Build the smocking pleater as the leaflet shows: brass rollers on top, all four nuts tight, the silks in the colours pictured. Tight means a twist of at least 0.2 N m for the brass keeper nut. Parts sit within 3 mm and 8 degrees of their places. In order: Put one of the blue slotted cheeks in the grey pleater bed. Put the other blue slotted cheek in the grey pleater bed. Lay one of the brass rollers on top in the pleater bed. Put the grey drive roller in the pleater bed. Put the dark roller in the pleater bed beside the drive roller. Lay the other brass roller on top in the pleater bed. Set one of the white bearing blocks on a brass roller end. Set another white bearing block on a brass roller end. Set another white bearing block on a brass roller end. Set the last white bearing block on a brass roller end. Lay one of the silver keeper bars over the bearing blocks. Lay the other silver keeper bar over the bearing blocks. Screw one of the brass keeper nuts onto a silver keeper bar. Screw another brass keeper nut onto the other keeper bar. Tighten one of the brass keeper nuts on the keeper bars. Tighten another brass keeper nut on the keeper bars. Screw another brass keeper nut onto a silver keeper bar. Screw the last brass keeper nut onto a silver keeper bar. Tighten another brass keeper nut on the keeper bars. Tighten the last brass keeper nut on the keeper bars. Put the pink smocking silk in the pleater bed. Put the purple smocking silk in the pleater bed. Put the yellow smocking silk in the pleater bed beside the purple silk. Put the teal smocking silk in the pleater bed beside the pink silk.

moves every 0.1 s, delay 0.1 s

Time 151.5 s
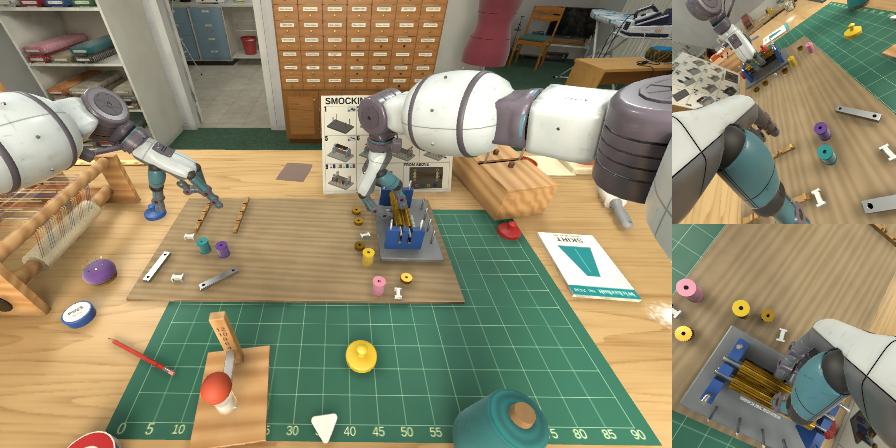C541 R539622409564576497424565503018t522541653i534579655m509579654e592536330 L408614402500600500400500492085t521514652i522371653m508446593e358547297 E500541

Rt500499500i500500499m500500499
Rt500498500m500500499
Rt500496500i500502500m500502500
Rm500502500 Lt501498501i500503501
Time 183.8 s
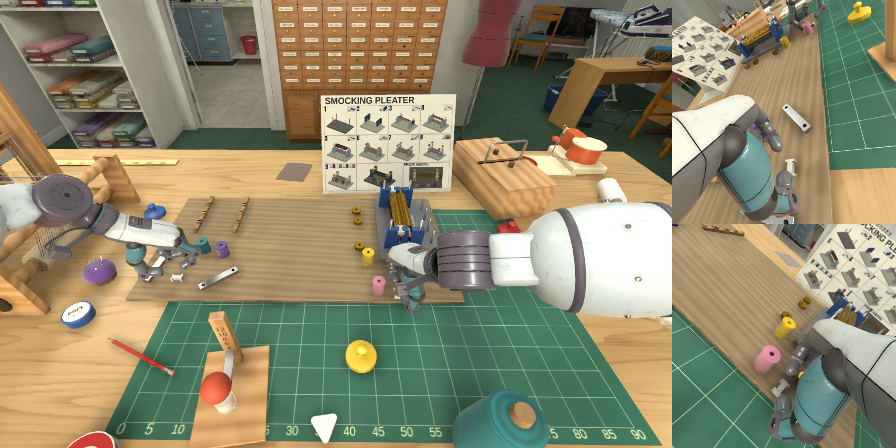C541 R536639353500600500474500597018t524531633i525585635m508554593e646547291 L405634365500600500409500459017t524469633i525415636m509446593e336540263 E500541

R500507500
hold
hold
Rt500502500i500499501
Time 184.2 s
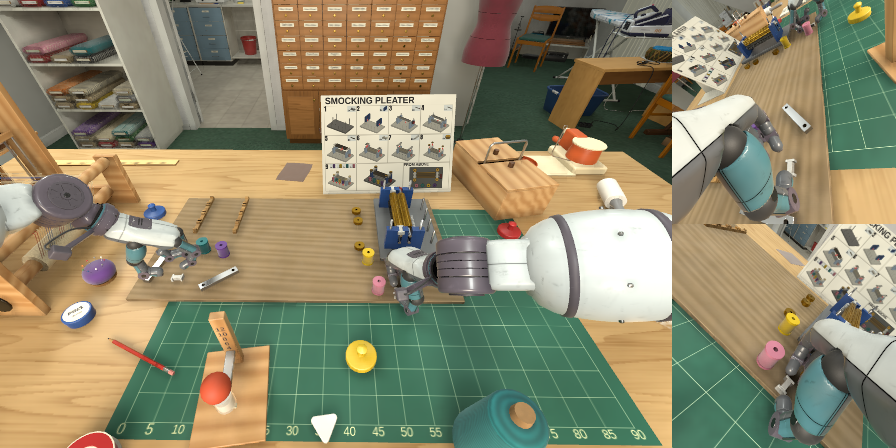C541 R536642354500600500474499597018t524531633i525585635m508554593e646549291 L405634365500600500409500459017t524469633i525415636m509446593e336540263 E500541

Rt500505500i500496501
hold
Ri501495500
Ri501495500
Rt500501500
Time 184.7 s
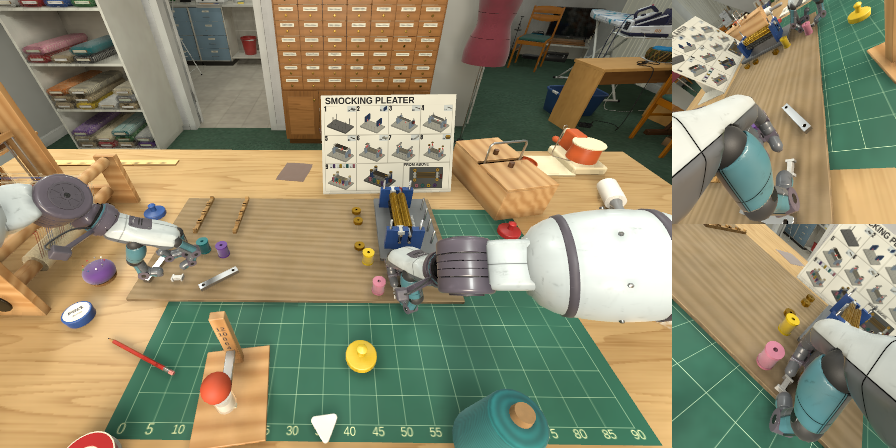C541 R536642354500600501474499597012t524535633i526582635m508554593e646549291 L405634365500600500409500459017t524469633i525415636m509446593e336540263 E500541

Rt500498499i500499500m500500499
Rt501501498i500499499m500500496
hold
Rt500504499i500497499m500500496
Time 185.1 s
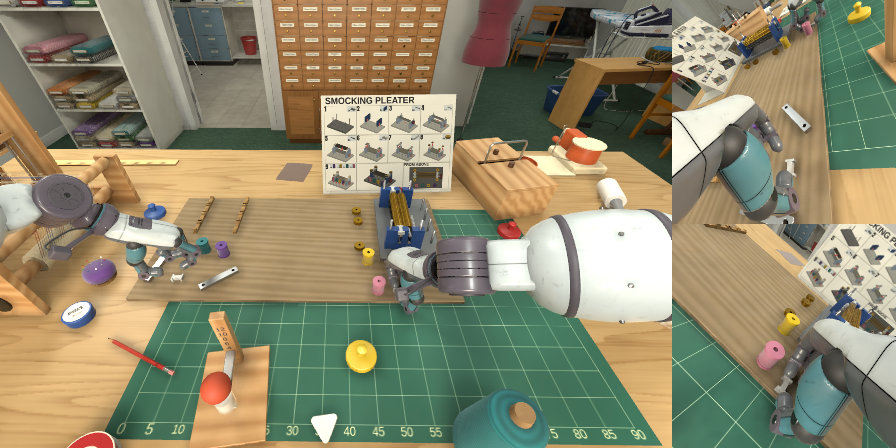C541 R536642354500600500474499597012t524534633i526579635m508554592e646549291 L405634365500600500409500459017t524469633i525415636m509446593e336540263 E500541

Rm500500496
Rt500502500m500500496
Rm500500496
Rt501503500m500500496
